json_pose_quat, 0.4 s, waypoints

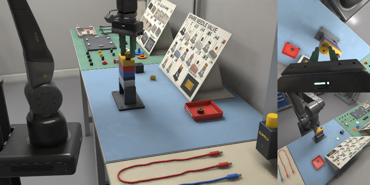R 371 65 208, 0 1 -100, -78 62 1, 32. Base. Camera 363 -1150 598, 3 91 -41, 100 -4 -1
{"arm": {"position": [0.371, 0.065, 0.208], "rotation": [0.001, 0.435, -0.901, -0.004], "gripper": 0.032}, "base": [0.000, 0.000, 0.000]}

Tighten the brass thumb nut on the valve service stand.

{"arm": {"position": [0.371, 0.064, 0.208], "rotation": [0.001, 0.434, -0.901, -0.004], "gripper": 0.024}}
